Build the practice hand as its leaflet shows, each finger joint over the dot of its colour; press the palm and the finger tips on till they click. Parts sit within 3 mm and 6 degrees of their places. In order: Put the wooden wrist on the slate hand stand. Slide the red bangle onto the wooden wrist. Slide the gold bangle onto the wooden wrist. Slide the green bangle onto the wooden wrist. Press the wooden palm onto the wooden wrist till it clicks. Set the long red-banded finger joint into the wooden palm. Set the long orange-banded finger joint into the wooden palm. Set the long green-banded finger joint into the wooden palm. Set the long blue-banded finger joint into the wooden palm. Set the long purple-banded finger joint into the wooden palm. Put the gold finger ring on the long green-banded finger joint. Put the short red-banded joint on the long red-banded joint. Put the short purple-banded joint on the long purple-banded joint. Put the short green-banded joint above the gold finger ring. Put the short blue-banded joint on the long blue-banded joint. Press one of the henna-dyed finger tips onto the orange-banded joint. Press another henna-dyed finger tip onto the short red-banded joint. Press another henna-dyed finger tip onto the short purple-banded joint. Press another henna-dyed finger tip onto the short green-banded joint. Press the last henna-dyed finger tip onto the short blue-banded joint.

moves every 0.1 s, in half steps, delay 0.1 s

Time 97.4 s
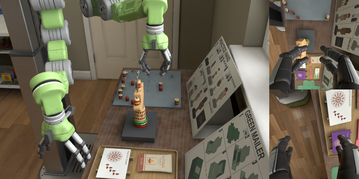C533 R438661409499600502594501466126t518426647i518574647m482574647r482426647e425625479 L516629483500600500599500486032t519524647i518476647m482476646r482524646e474585545

L542578563
L542578563
L542578563
L542578561
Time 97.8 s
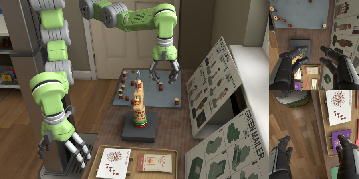C533 R438661409499600501594501466126t518426647i518574647m482574647r482426647e425625479 L525646496500600500599500486032t519524647i518476647m482476646r482524646e476596554

L542578561
L541574558
L536568553
L529558547
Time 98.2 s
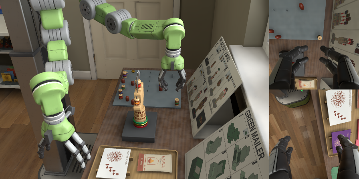C533 R438661409499600501594501466126t518426647i518574647m482574647r482426647e425625479 L535664509500600501599501486032t519524647i518476647m482476646r482524646e479605561

L523548539
L519536532
L513524522
L507514512
